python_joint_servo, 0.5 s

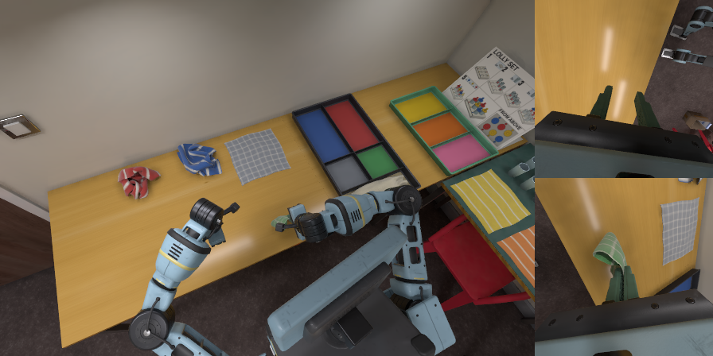R joints 143 26 -89 116 -100 91 -1, 508 -64 969, 49 0 -87, 87 0 49, 3. L joints 143 38 -86 90 -74 106 -36, 539 213 1012, 0 0 -100, -100 0 0, 40. Torso joints 298. Base. Camera 244 193 1943, 41 -22 -89, -40 -92 4
right.servo_j([2.497, 0.453, -1.552, 2.018, -1.744, 1.586, -0.011])
right.gripper.move(0.003)
left.servo_j([2.502, 0.665, -1.495, 1.565, -1.296, 1.854, -0.625])
left.gripper.move(0.040)
torso.move(0.298)
base.move(0.000, 0.000, 0.000)

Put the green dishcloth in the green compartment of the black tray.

right.servo_j([2.546, 0.502, -1.512, 1.880, -1.644, 1.610, -0.199])
right.gripper.move(0.000)
